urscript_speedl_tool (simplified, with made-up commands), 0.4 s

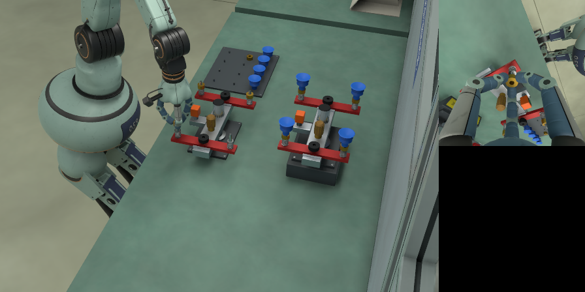R -128 1097 1339, 0 100 0, -20 0 98, 15, tips 0 -15 146, 14 8 145, -14 8 146. Base. Camera 1230, -1 66 75, 100 1 0

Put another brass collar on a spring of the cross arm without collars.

speedl(in_tool([0.000, 0.000, 0.023, 0.00, 0.00, 0.00]), a=5)
rq_move(254)
set_thumb([0.000, 0.000, 0.000])
set_index([0.000, 0.003, 0.002])
set_middle([0.000, 0.000, 0.000])
set_base([0.000, 0.000, 0.000])
